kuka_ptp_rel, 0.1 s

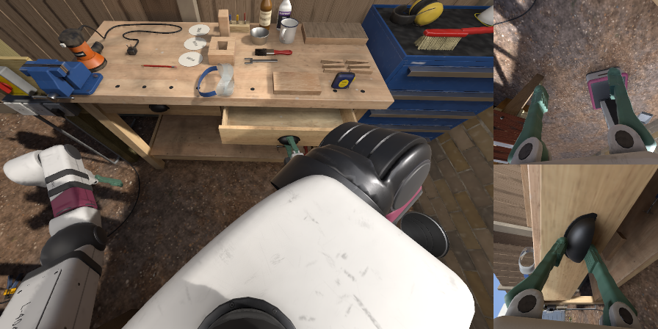R joints -33 23 75 -124 -40 -107, 266 -463 769, 80 -58 -12, -9 7 -99, 29. L joints 50 4 49 9 -97 11, 563 210 819, 0 0 -100, 0 -100 0, 100. Torso joints 755. Camera 97 -45 1382, 32 -30 -90, -69 -73 0

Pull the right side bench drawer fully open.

R: PTP_REL {A1 -2.74, A2 -2.36, A3 1.69, A4 -2.83, A5 -1.06, A6 0.72}
R: GRIP(0.0)
L: PTP_REL {A1 0.09, A2 -0.02, A3 -0.20, A4 -0.02, A5 0.09, A6 0.01}
